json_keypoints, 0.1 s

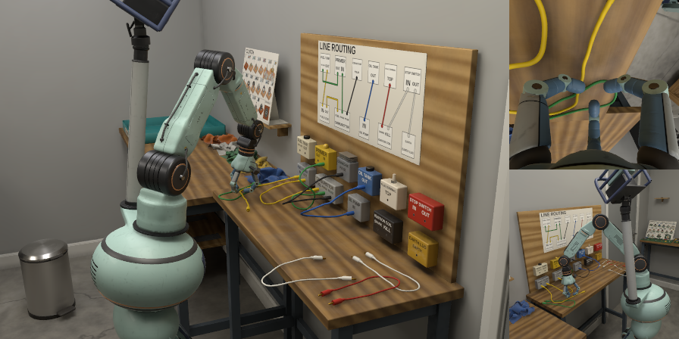R 311 326 32, -19 6 -98, -93 31 20, 31, tips 0 -23 132, 21 12 132, -20 12 132. Base. Camera -290 -1508 714, 33 90 -29, 94 -35 -2
{"arm": {"points": [333.8, 318.8, 150.0, 334.7, 318.1, 27.3, 287.7, 333.9, 37.4], "thumb": [0.0, -23.1, 132.4], "index": [20.5, 11.8, 132.4], "middle": [-20.0, 11.5, 132.4]}, "base": [0.0, 0.0, 0.000]}

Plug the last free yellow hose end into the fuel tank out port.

{"arm": {"points": [324.2, 319.5, 164.7, 336.9, 312.3, 43.2, 293.9, 334.3, 47.1], "thumb": [0.0, -24.0, 132.4], "index": [19.5, 11.8, 132.3], "middle": [-18.4, 10.7, 132.3]}, "base": [0.0, -0.2, 0.000]}
